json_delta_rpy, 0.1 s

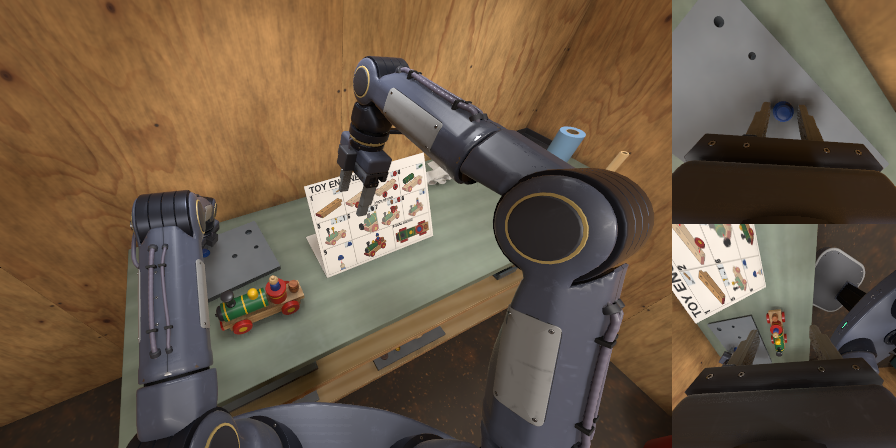R 496 12 389, -8 15 -99, -87 -49 0, 72. L 594 497 39, 8 33 -94, 97 -23 0, 39. Base. Camera 54 9 770, 69 6 -72, 9 -100 0

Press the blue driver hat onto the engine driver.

{"left": {"position": {"x": -0.4, "y": -0.2, "z": -0.5}}}
